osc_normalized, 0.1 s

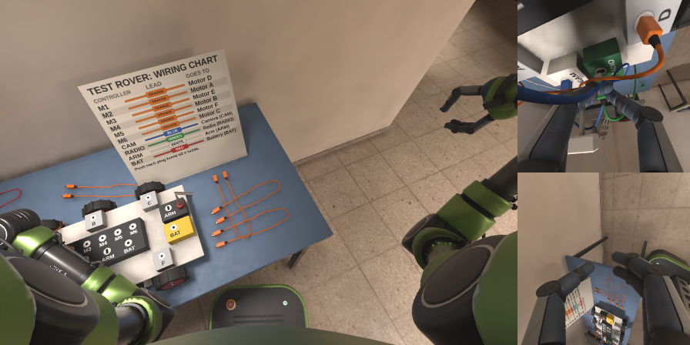R 529 -503 1167, 39 23 -89, -80 -40 -45, 24, tips 0 -22 145, 12 20 147, -12 20 146. L 173 652 959, -15 59 -80, -99 -1 17, 0, tips 0 10 144, 12 3 142, -12 -16 148. Base. Head -1 60. Camera 99 -2 1647, 50 -1 -87, -3 -100 0

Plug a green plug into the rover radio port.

[0.000, 0.000, 0.000, 0.000, 0.000, 0.000, 0.62, 0.000, 0.000, 0.000, 0.000, 0.000, 0.000, 0.000, 0.000, 0.000, 0.000, 0.000, 0.000, 0.000, 0.000, 0.000, 1.00, 0.000, 0.000, 0.000, 0.000, 0.000, 0.000, 0.000, 0.000, 0.000, 0.000, 0.000, 0.000, 0.000, 0.000]
